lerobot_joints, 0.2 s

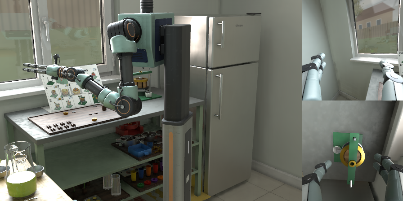R joints 33 60 56 47 -102 -9, 445 -696 246, 0 -2 -100, 93 -37 1, 103, tips 0 -61 146, 12 60 147, -12 59 147. L joints -14 8 132 -4 -23 91, 548 249 373, 100 -2 8, -1 -98 -18, 126, tips 0 75 145, 12 -74 147, -12 -74 147. Torso joints 852. Base. Camera -653 1587 650, 38 -89 -26, -92 -39 -1
{"right_j1.pos": 33.5, "right_j2.pos": 59.8, "right_j3.pos": 55.5, "right_j4.pos": 46.7, "right_j5.pos": -101.9, "right_j6.pos": -8.6, "right_grip.pos": 82, "right_thumb_x.pos": 0.0, "right_thumb_y.pos": -60.8, "right_thumb_z.pos": 146.0, "right_index_x.pos": 11.5, "right_index_y.pos": 59.9, "right_index_z.pos": 147.1, "right_middle_x.pos": -11.5, "right_middle_y.pos": 58.6, "right_middle_z.pos": 146.9, "left_j1.pos": -14.4, "left_j2.pos": 8.3, "left_j3.pos": 131.9, "left_j4.pos": -3.6, "left_j5.pos": -22.6, "left_j6.pos": 91.1, "left_grip.pos": 100, "left_thumb_x.pos": 0.0, "left_thumb_y.pos": 75.1, "left_thumb_z.pos": 145.4, "left_index_x.pos": 11.5, "left_index_y.pos": -74.1, "left_index_z.pos": 146.5, "left_middle_x.pos": -11.5, "left_middle_y.pos": -74.1, "left_middle_z.pos": 146.5, "t1.pos": 852.2, "forward.pos": 0.0, "left.pos": 0.0, "turn_left.pos": 0.0}

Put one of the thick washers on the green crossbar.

{"right_j1.pos": 32.9, "right_j2.pos": 56.3, "right_j3.pos": 60.3, "right_j4.pos": 45.1, "right_j5.pos": -104.4, "right_j6.pos": -13.7, "right_grip.pos": 70, "right_thumb_x.pos": 0.0, "right_thumb_y.pos": -55.8, "right_thumb_z.pos": 146.0, "right_index_x.pos": 11.5, "right_index_y.pos": 48.9, "right_index_z.pos": 147.1, "right_middle_x.pos": -11.5, "right_middle_y.pos": 47.6, "right_middle_z.pos": 146.9, "left_j1.pos": -14.4, "left_j2.pos": 8.3, "left_j3.pos": 131.9, "left_j4.pos": -3.5, "left_j5.pos": -22.6, "left_j6.pos": 91.0, "left_grip.pos": 100, "left_thumb_x.pos": 0.0, "left_thumb_y.pos": 75.2, "left_thumb_z.pos": 145.4, "left_index_x.pos": 11.5, "left_index_y.pos": -74.1, "left_index_z.pos": 146.5, "left_middle_x.pos": -11.5, "left_middle_y.pos": -74.1, "left_middle_z.pos": 146.5, "t1.pos": 852.2, "forward.pos": 0.0, "left.pos": 0.1, "turn_left.pos": 0.0}
